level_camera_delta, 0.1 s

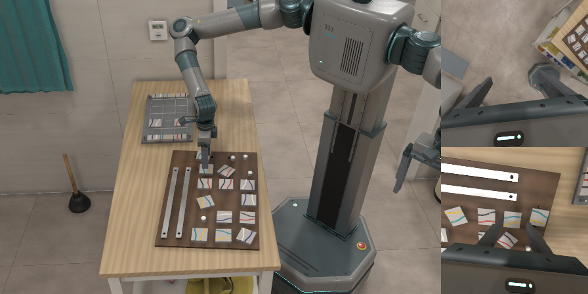R -61 1194 1327, 0 100 0, 7 0 100, 66. L 483 786 722, 0 100 0, -73 0 68, 128. Base. Camera 1262, 0 65 76, 100 0 0

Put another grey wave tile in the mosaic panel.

R503507492500496500500 L500500500 B500500500
